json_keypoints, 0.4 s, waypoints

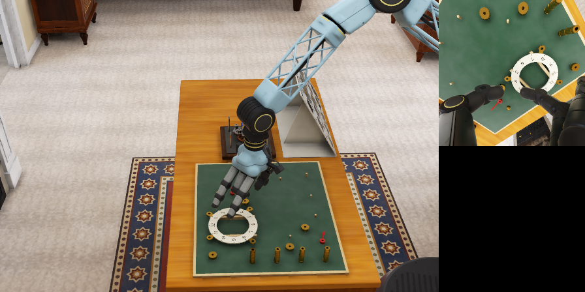R 764 205 117, 1 1 -100, 54 84 1, 29, tips 0 -27 158, 30 125 157, 0 25 160, -30 124 157. Camera 600 1388 1205, 17 -78 -61, -98 -21 -1
{"arm": {"points": [762.9, 203.7, 237.5, 750.7, 184.5, 117.2, 776.9, 225.6, 117.8], "thumb": [0.0, -26.8, 157.8], "index": [30.3, 124.7, 156.9], "middle": [0.0, 25.2, 160.4], "ring": [-30.3, 124.2, 156.8]}}

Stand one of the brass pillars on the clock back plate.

{"arm": {"points": [732.8, 368.2, 219.4, 722.3, 349.4, 98.8, 745.9, 392.0, 100.0], "thumb": [0.0, -26.4, 157.8], "index": [30.3, 124.0, 157.2], "middle": [0.0, 24.8, 160.3], "ring": [-30.3, 124.3, 156.8]}}
